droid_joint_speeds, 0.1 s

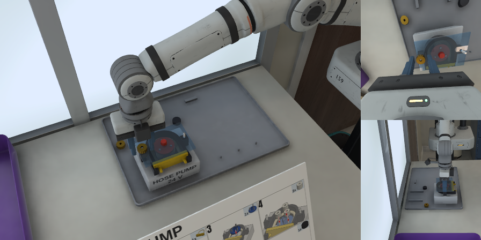R joints 2 65 42 0 72 93, 803 -23 105, 0 0 -100, -100 8 0, 33. Torso joints 480. Camera 926 492 794, -26 -60 -75, -91 41 -1

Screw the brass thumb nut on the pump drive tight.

[0.00, -0.01, 0.02, 0.00, -0.03, -2.11, 0.70, 0.000]
